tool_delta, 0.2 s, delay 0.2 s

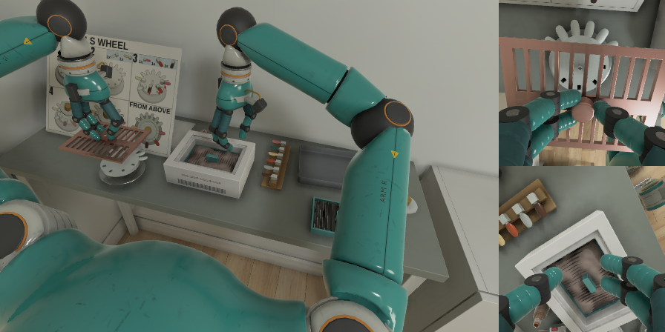R -14 378 518, 0 100 0, -69 0 -73, 35, tips 0 -27 145, 12 25 146, -12 25 146. L -315 378 517, 0 100 0, 97 0 -24, 11, tips 0 18 145, 12 -9 146, -12 -11 146. Base. Camera 1326, 4 67 74, 100 -6 0

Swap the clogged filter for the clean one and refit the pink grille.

R460505513501500474503t500499500i500502500m500502500 L498495500500500500489t500480491i500514493m500517492 B500500500
